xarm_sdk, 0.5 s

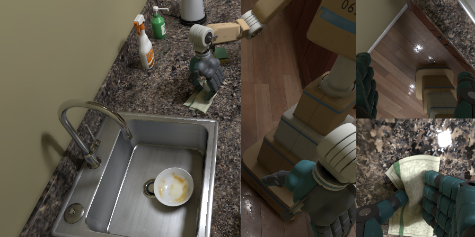R 460 -347 901, -4 8 -100, -46 88 9, 29, tips 0 -29 180, 43 26 183, 14 26 183, -14 26 183, -43 26 183. L 652 242 1037, 0 0 -100, 0 -100 0, 156, tips 0 97 180, 43 -93 183, 14 -93 183, -14 -93 183, -43 -93 183. Camera 974 258 1650, -32 -56 -77, -81 58 -8
right.set_servo_cartesian([459.7, -347.4, 901.1, 174.9, 0.1, -152.3])
right.set_gripper_position(157)
right.move_thumb(0.0, -29.0, 179.7)
right.move_index(42.7, 25.7, 183.3)
right.move_middle(14.2, 25.7, 183.3)
right.move_ring(-14.2, 25.7, 183.3)
right.move_little(-42.7, 25.7, 183.3)
left.set_servo_cartesian([652.3, 242.0, 1036.7, -179.9, 0.1, 0.1])
left.set_gripper_position(850)
left.move_thumb(0.0, 96.6, 180.2)
left.move_index(42.7, -93.4, 183.4)
left.move_middle(14.2, -93.4, 183.4)
left.move_ring(-14.2, -93.4, 183.4)
left.move_little(-42.7, -93.4, 183.4)

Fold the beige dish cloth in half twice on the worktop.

right.set_servo_cartesian([455.4, -339.9, 898.8, 175.2, 0.0, -152.2])
right.set_gripper_position(257)
right.move_thumb(0.0, -40.8, 180.5)
right.move_index(42.7, 31.2, 183.3)
right.move_middle(14.2, 32.2, 183.3)
right.move_ring(-14.2, 32.8, 183.3)
right.move_little(-42.7, 32.2, 183.3)
left.set_servo_cartesian([652.3, 242.2, 1036.8, -179.9, 0.1, 0.0])
